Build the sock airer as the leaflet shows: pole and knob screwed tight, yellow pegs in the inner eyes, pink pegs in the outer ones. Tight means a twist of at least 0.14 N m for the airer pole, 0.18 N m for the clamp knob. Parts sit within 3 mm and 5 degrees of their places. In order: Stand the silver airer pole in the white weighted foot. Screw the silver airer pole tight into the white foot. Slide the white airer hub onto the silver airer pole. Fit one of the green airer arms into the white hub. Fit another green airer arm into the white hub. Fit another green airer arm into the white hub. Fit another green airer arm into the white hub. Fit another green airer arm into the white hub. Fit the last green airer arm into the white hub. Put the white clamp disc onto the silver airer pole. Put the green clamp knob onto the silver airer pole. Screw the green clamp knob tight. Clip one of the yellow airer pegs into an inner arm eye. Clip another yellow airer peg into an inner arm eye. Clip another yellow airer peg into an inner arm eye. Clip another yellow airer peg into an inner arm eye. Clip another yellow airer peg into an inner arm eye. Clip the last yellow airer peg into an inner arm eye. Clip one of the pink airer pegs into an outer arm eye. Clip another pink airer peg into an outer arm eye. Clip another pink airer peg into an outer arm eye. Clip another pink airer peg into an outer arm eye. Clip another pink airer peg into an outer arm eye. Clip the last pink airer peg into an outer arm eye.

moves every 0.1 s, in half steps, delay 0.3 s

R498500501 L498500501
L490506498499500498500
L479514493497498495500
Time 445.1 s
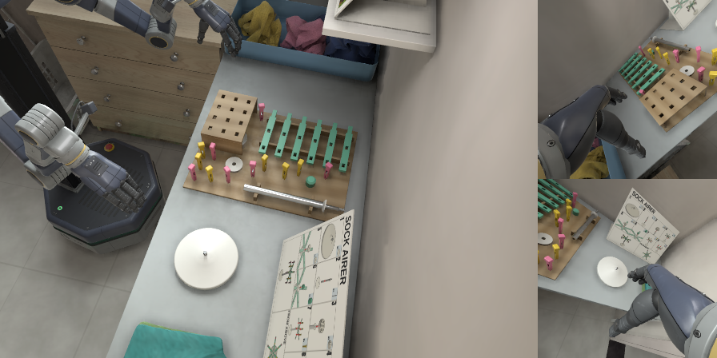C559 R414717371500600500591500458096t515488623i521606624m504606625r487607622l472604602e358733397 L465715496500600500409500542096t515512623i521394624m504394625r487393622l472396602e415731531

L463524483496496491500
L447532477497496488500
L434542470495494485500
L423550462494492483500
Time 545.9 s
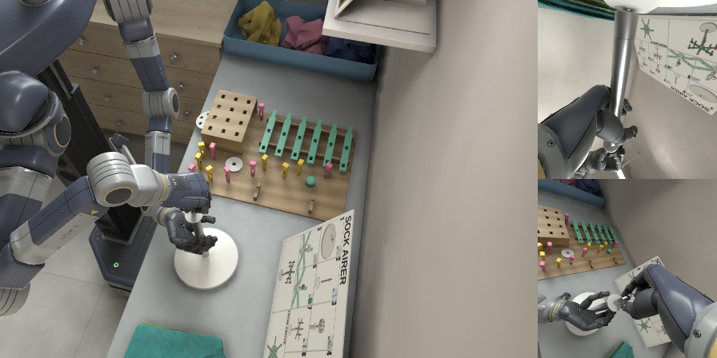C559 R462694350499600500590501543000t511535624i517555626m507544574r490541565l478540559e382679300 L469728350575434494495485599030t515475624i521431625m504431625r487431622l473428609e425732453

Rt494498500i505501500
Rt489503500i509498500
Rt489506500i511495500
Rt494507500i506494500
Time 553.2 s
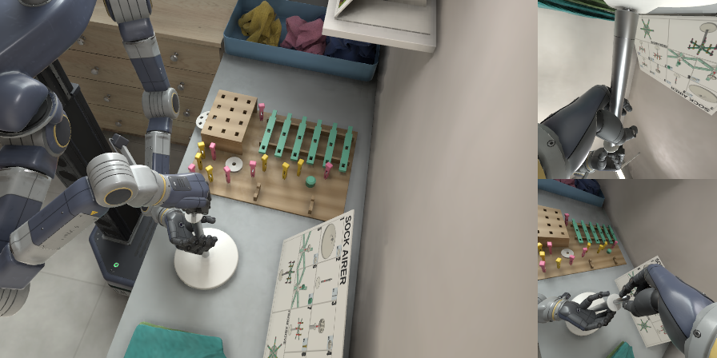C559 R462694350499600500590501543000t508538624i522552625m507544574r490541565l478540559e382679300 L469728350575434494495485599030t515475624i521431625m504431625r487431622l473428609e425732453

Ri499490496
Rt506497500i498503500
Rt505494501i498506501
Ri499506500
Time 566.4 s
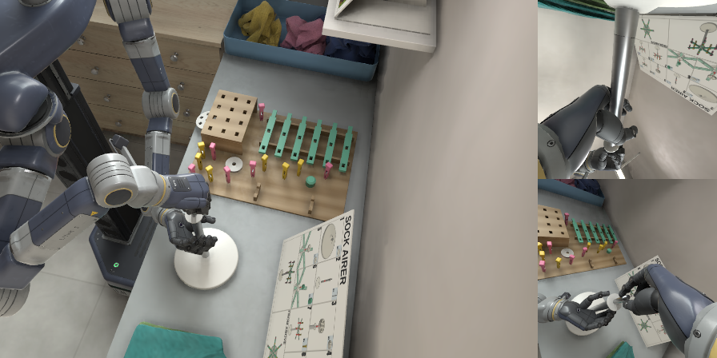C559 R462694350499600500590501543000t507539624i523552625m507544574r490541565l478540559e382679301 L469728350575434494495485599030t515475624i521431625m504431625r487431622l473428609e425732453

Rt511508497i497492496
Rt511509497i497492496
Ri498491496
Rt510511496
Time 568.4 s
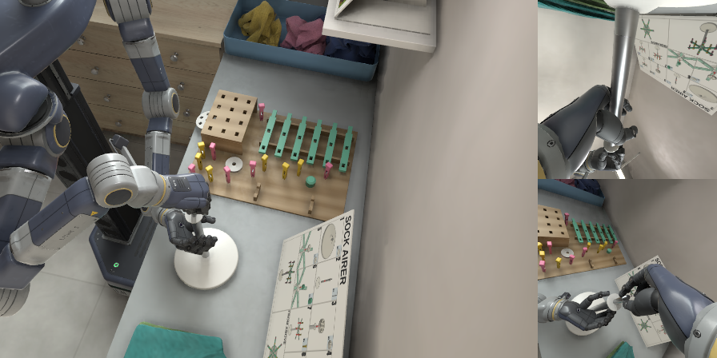C559 R462694350499600500590501543000t508539624i524552625m507544574r490541565l478540559e382679301 L469728350575434494495485599030t515475624i521431625m504431625r487431622l473428609e425732453

hold
Rt511510496i498491496
Ri498491496
hold
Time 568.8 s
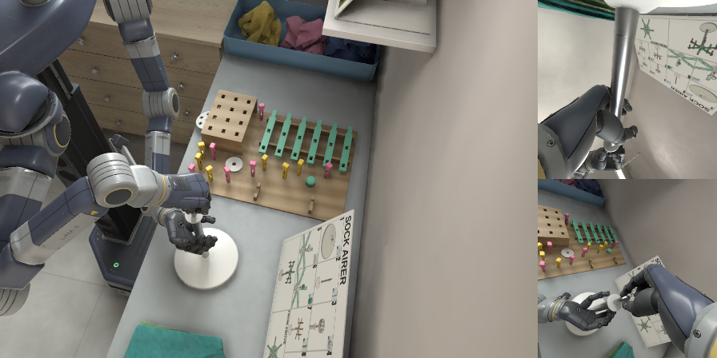C559 R462694350499600500590501543000t508537624i520553625m507544574r490541565l478540559e382679301 L469728350575434494495485599030t515475624i521431625m504431625r487431622l473428609e425732453

Rt506498501i498503501
Rt506495501i499506501
Rt504494500i499506500
Rt499496500i501504500
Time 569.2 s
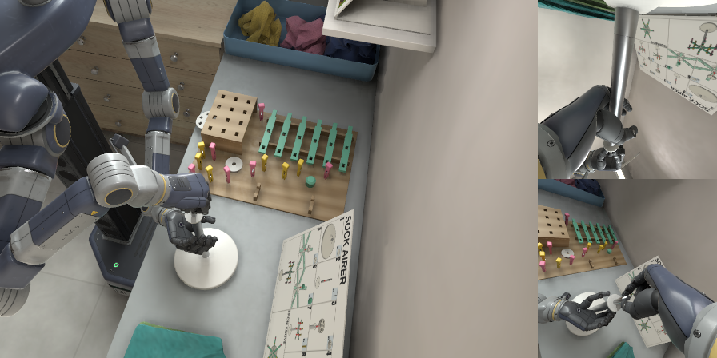C559 R462694350499600500590501543000t511535624i516555625m507544574r490541565l478540559e382679301 L469728350575434494495485599030t515475624i521431625m504431625r487431622l473428609e425732453

Rt493499500i506501500
R499502502t489503500i510497500
Rt489506500i510495500e496494499
Rt495507499i505494499
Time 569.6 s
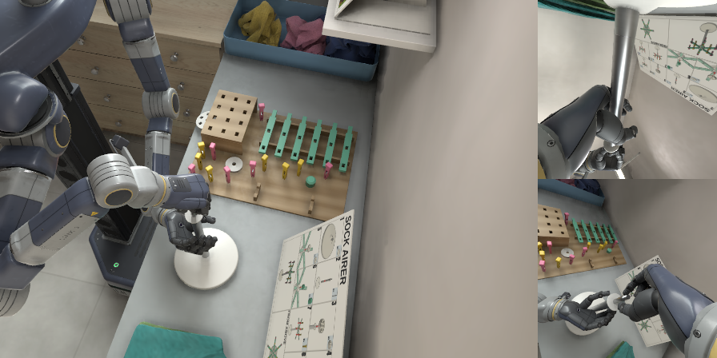C559 R462694350499600500590501543008t515530625i517561626m507544574r490541565l478540559e382679301 L469728350575434494495485599030t515475624i521431625m504431625r487431622l473428609e425732453

Rt503509499i498491498
Rt509511499i494488497
Rt510511498i495488496
Rt510506499i497493497
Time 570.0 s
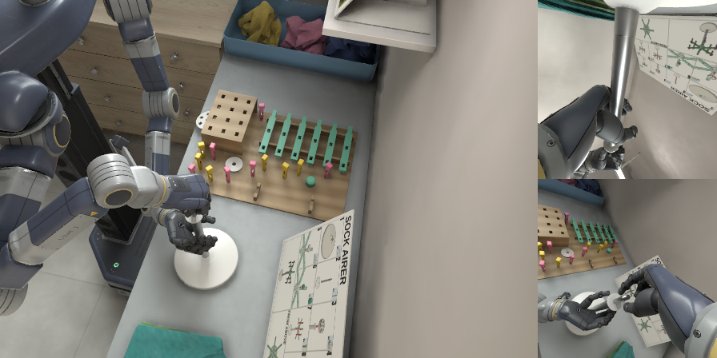C559 R462694350499600500590501543000t504536624i527555625m507544574r490541565l478540559e381678301 L469728350575434494495485599030t515475624i521431625m504431625r487431622l473428609e425732453

Ri497493497
Rt510506498
Rt510507498i496492497
Rt511508497i497492496
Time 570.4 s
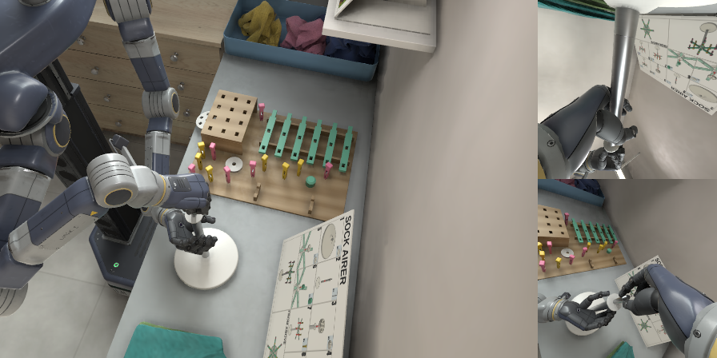C559 R462694350499600500590501543000t507539624i524552625m507544574r490541565l478540559e381678300 L469728350575434494495485599030t515475624i521431625m504431625r487431622l473428609e425732453

Rt511509497i497491496
hold
Rt510511496
Rt509512496
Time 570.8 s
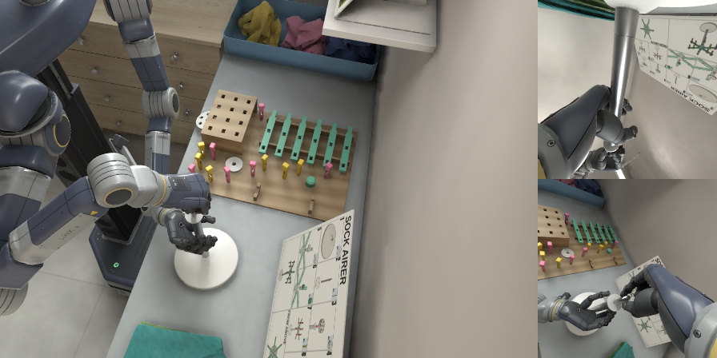C559 R462694350499600500590501543000t509537624i520554626m507544574r490541565l478540559e381678300 L469728350575434494495485599030t515475624i521431625m504431625r487431622l473428609e425732453

Rt505507498i499494498
Rt504499500i498502500
Rt504494500i498507500
hold
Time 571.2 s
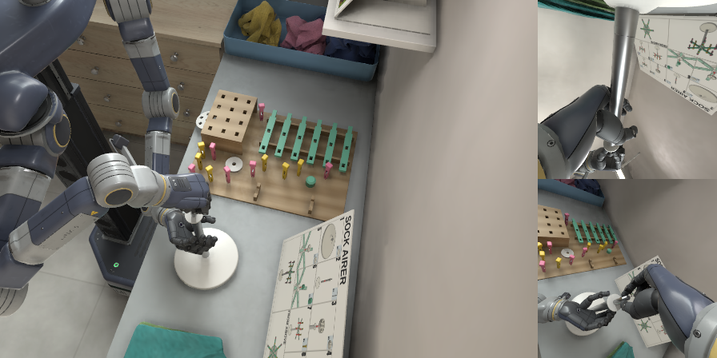C559 R462694350499600500590501543000t512535624i518555626m507544574r490541565l478540559e381678300 L469728350575434494495485599030t515475624i521431625m504431625r487431622l473428609e425732453

hold
Ri500501500
Ri501500500
Ri500501500
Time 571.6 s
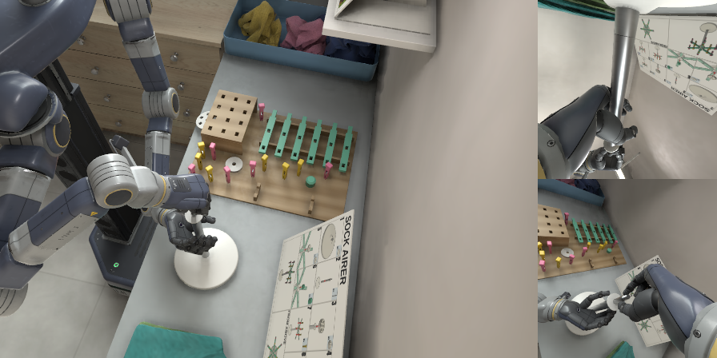C559 R462694350499600500590501543007t516530624i515561626m507544574r490541565l478540559e381678301 L469728350575434494495485599030t515475624i521431625m504431625r487431622l473428609e425732453

Rt500501500r500499501l500499500
Rt499501500l500499501
hold
Rt499504500i500494500
hold
Rt500504500i501494500
Rt500504500
Rt501502500i501495499
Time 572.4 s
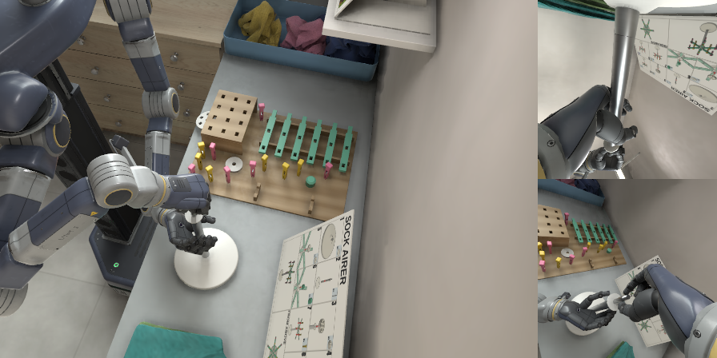C559 R462694350499600500590501543007t515531624i515561626m507544574r490540566l478539560e381678301 L469728350575434494495485599030t515475624i521431625m504431625r487431622l473428609e425732453

Rt501507498i502490497m500499498r500500499l501500499
Rt501512495i502485494m500500497r500500497l501500497
Rt501513495i502485494m500500497
Rt501514495i502484494m500500497r500500497l501500497
Rm500500497r500500497l500500498
Rm500500497l500500498
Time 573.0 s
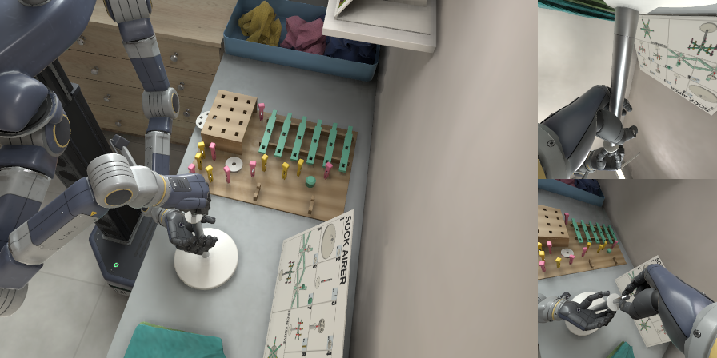C559 R462694350499600500590501543000t515535624i516556626m507544572r490540565l479539558e381678300 L469728350575434494495485599030t515475624i521431625m504431625r487431622l473428609e425732453

Rt502514496m500500497r500500497l500500498
hold
Rm500500497r499501497l500501498
hold
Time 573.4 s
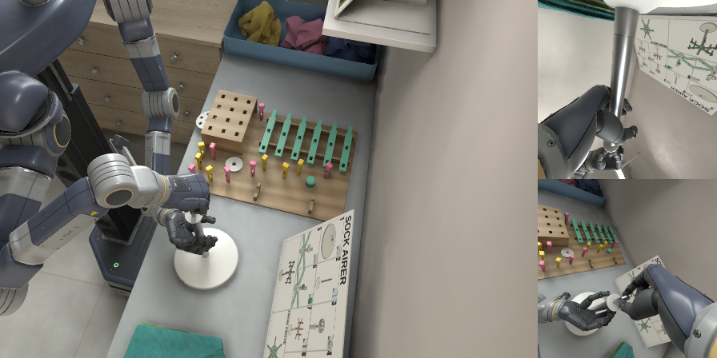C559 R462694350499600500590501543000t515535624i516555626m507544568r491540561l479539555e381678301 L469728350575434494495485599030t515475624i521431625m504431625r487431622l473428609e425732453

Rm500500497l500501498
hold
Rm500501498r500501499l500501499
hold
hold
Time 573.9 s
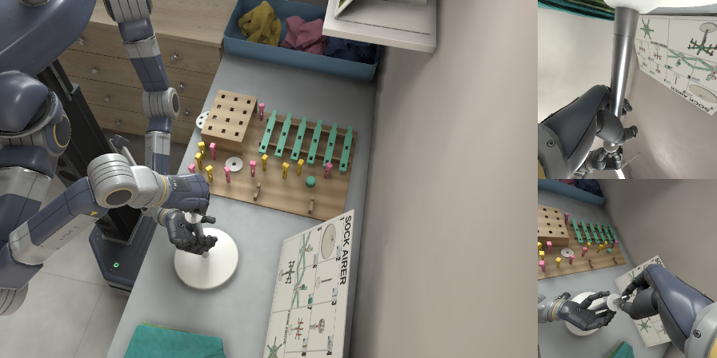C559 R462694350499600500590501543000t515535624i516556626m507544564r490541557l478541552e381678300 L469728350575434494495485599030t515475624i521431625m504431625r487431622l473428609e425732453

Rr500501499
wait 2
Rt501508497i501493497m500500501r500499501l500500501
Rt500496500i500504500m500500502r500499502l500499502
Rt498495500i501504500m500500503r500499503
Rt495497500i505502500r500500503l501499502
Rt491501500i508499500m500500502r500500502
Rt491505500i509496500m500500502r500500502l501500502
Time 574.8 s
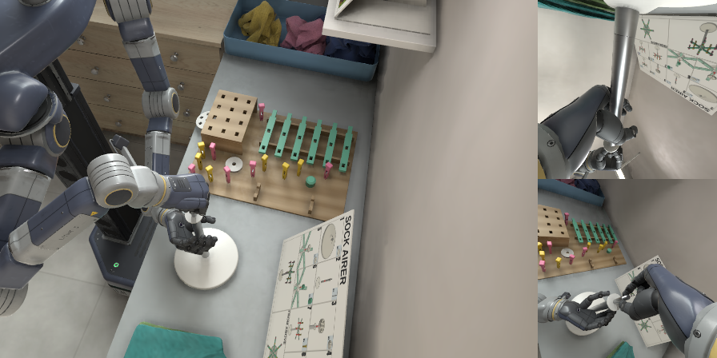C559 R462694350499600500590501543003t515533624i516558626m507545564r490541558l478541553e381678300 L469728350575434494495485599030t515475624i521431625m504431625r487431622l473428609e425732453

Rt494506500i506495500
Rt501508500i500492499m500500502l500500501
Rt508511499i495488497r500500501
Rt512513497i494485495l500500501
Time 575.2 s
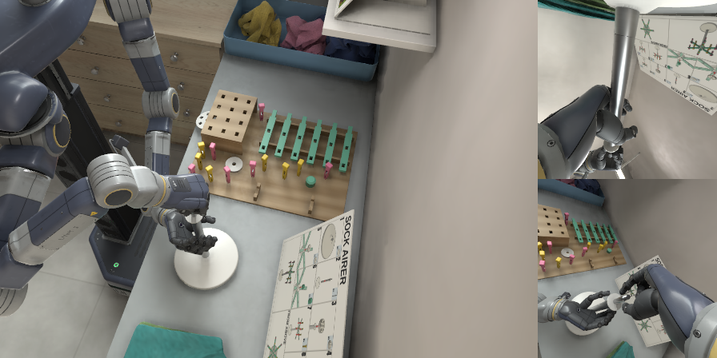C559 R462694350499600500590501543002t505534624i525557626m507545567r490541561l479540555e381678301 L469728350575434494495485599030t515475624i521431625m504431625r487431622l473428609e425732453

Rt513508499i496490497
Rt512508498
Rt512509497i496490495
Rm500500501r500500501
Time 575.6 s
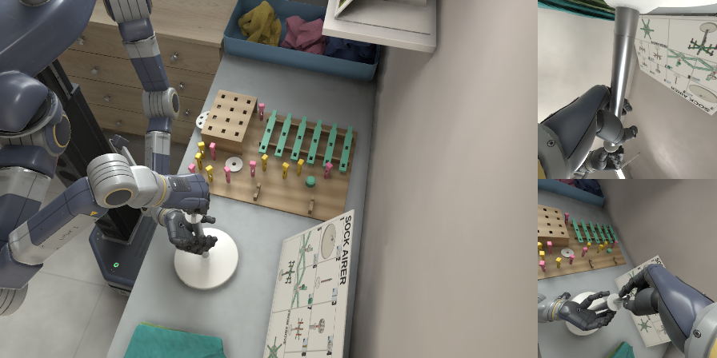C559 R462694350499600500590501543000t507540624i523552626m507545569r490541562l478540556e381678301 L469728350575434494495485599030t515475624i521431625m504431625r487431622l473428609e425732453

Rt512512496i497489495
Rt512513495
Rt512514495
Ri499486494
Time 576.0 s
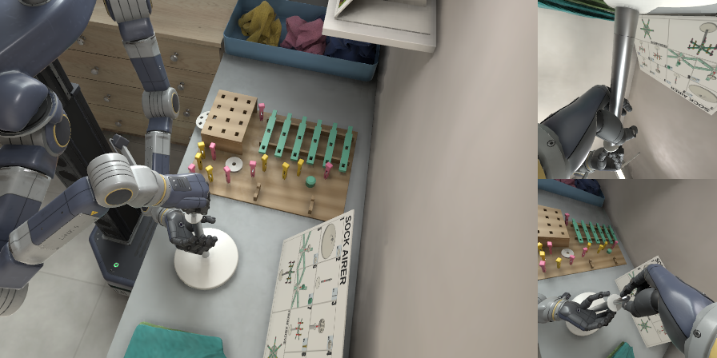C559 R462694350499600500590501543000t508537624i520553626m507545569r490541562l478540556e381678300 L469728350575434494495485599030t515475624i521431625m504431625r487431622l473428609e425732453

Rt510515495
Rt506498500i498502500
Rt505495500i500505500
Rt504495500i499505500
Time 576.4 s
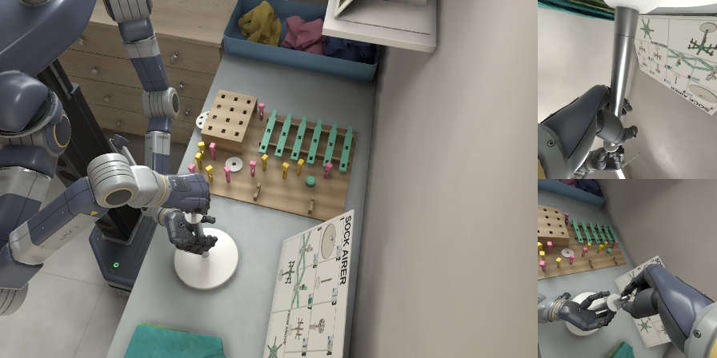C559 R462694350499600500590501543000t511536624i517555626m507545570r490541563l478540556e381678301 L469728350575434494495485599030t515475624i521431625m504431625r487431622l473428609e425732453

Rt498497500i502503500
Rt493500500i507500500
Rt490504500i510496500
Rt491506500i509495500
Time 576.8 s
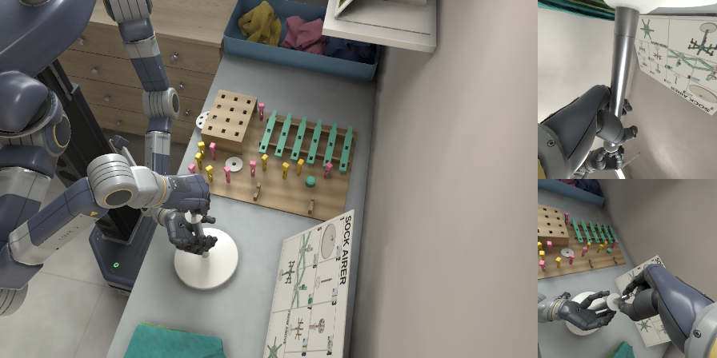C559 R462694350499600500590501543006t515531624i516559626m507545570r490541563l478540556e381678301 L469728350575434494495485599030t515475624i521431625m504431625r487431622l473428609e425732453

Rt497507500i502493499
Rt506510499i497489497
Rt511513497i494486495
Rt513508499i495490497
